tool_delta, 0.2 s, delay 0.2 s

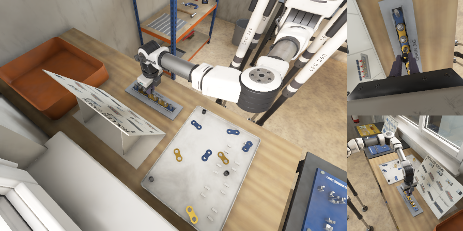R -107 593 493, -12 99 9, 58 0 82, 18. Base. Camera 1473, 0 86 51, 100 0 0

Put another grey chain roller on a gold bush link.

R510503505500501500482 B500500500
